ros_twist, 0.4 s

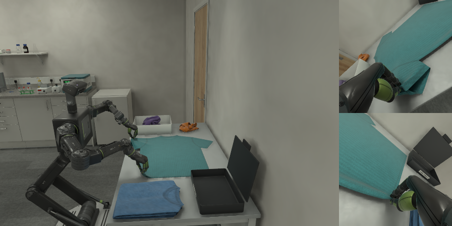R 509 -241 50, 2 0 -100, 100 -1 2, 0, tips 16 38 125, 22 52 126, 5 53 126, -12 47 121, -27 49 110. L 400 254 72, 2 0 -100, -100 1 -2, 0, tips 15 -36 123, 22 -47 125, 4 -44 124, -12 -47 122, -27 -49 109. Base. Camera 645 -1581 852, 3 95 -30, 100 -4 -2

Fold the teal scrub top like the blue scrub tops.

right_twist: {linear: {x: 0.022, y: 0.002, z: 0.016}, angular: {x: 0.00, y: 0.00, z: 0.00}}
right_gripper: {position: 0.000}
right_thumb: {thumb_x: 0.000, thumb_y: 0.000, thumb_z: 0.000}
right_index: {index_x: 0.000, index_y: 0.000, index_z: 0.000}
right_middle: {middle_x: 0.000, middle_y: 0.000, middle_z: 0.000}
right_ring: {ring_x: 0.000, ring_y: 0.000, ring_z: 0.000}
right_little: {little_x: 0.000, little_y: 0.000, little_z: 0.000}
left_twist: {linear: {x: 0.062, y: 0.001, z: 0.082}, angular: {x: 0.00, y: 0.00, z: 0.00}}
left_gripper: {position: 0.000}
left_thumb: {thumb_x: 0.000, thumb_y: 0.000, thumb_z: 0.000}
left_index: {index_x: 0.000, index_y: 0.000, index_z: 0.000}
left_middle: {middle_x: 0.000, middle_y: 0.000, middle_z: 0.000}
left_ring: {ring_x: 0.000, ring_y: 0.000, ring_z: 0.000}
left_little: {little_x: 0.000, little_y: 0.000, little_z: 0.000}
cmd_vel: {linear: {x: 0.000, y: 0.000}, angular: {z: 0.000}}
